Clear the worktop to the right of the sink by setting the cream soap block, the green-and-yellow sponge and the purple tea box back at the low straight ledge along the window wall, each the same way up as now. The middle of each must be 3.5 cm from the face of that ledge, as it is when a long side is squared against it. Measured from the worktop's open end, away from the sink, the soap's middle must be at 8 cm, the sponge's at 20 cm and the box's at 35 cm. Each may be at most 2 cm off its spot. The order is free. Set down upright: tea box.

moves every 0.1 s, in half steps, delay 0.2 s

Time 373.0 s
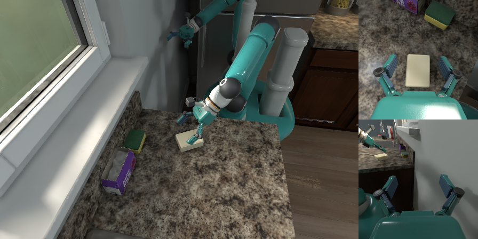C546 R495634521448507415415489551096e586592568 L501655381432569477467500595094e581589450

hold
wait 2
L501516502
L503536501
L502544499500502500500
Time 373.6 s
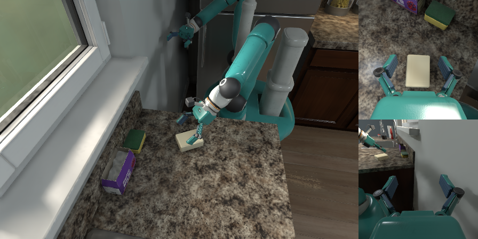C546 R495634521448507415415489551096e586592568 L501655381432569476467500595094e581589449

L500542500500502500482
L500538500
L500530500
L502516499
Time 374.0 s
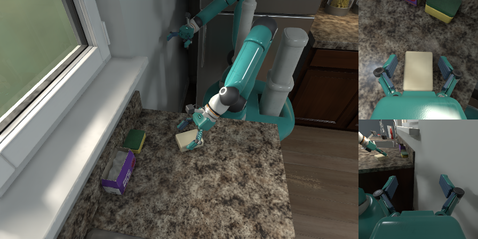C546 R495634521448507415415489551096e586592568 L501665382432569477469500595092e576588445

hold
hold
L500496500500500500484
hold
